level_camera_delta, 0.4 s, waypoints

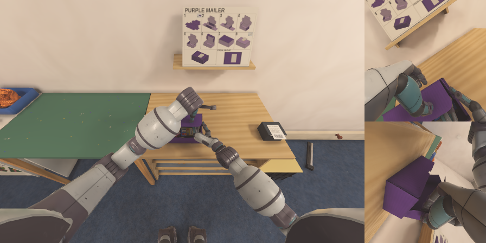R 117 607 489, 5 1 100, -100 -3 5, 0, tips 23 48 152, 31 65 155, 7 68 150. L 53 538 499, 1 100 5, -1 5 -100, 56, tips 21 -20 153, 30 -96 154, 6 -98 154. Base. Head 0 50. Camera 1542, 0 77 64, 100 0 0

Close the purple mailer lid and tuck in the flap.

R500500500500500500500t504526489i497476488m500498499 L500511504507500500481t500494500i500505500m500502500 B500500500
